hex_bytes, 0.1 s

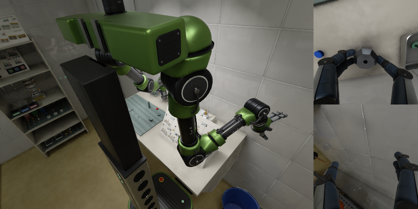R 537 644 544, 82 50 26, 43 -86 28, 126, tips 0 -75 146, 12 74 147, -12 74 147. L -36 893 1264, 0 100 0, -41 0 91, 47, tips 0 32 145, 12 -32 146, -12 -32 147. Base. Camera 939, -7 61 79, 99 12 0

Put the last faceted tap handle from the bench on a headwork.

8008008008008008000008008008008008008008008008007C173B7317FA7FD85FBE9800800800800800800800800800800800800
